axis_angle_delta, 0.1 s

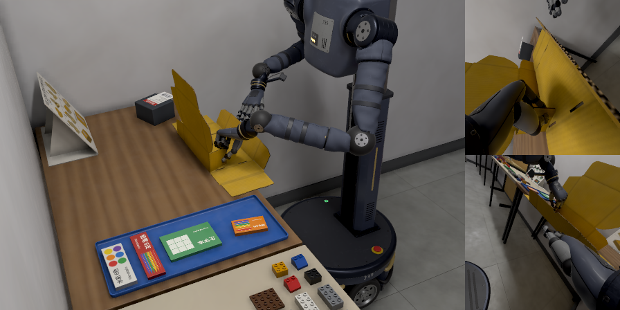R 284 -169 791, 6 28 -96, 75 63 23, 28, tips 56 104 74, 26 140 101, 4 154 102, -17 145 98, -40 123 85. L 537 60 830, 51 -3 -86, -11 99 -10, 0, tips 13 -32 121, 18 -44 123, 6 -46 60, -11 -43 56, -22 -42 51. Base. Camera 1060 1442 1733, -32 -79 -52, -91 40 -5

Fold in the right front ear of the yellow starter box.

right position: 1.0 -5.2 -0.6; rotation: -0.79 -0.52 0.33 4.7; gripper: 2.8; thumb: 0.0 0.0 0.0; index: 0.0 0.3 -0.4; little: 0.0 0.0 -0.1
left position: -0.1 0.2 -1.7; rotation: 0.25 0.95 -0.21 1.5; thumb: 0.6 -2.9 -1.3; index: 0.7 3.2 -2.3; middle: 0.0 0.1 0.2; ring: 0.0 0.0 0.0; little: 0.0 0.0 0.0
base: 0.0 0.0 0.0
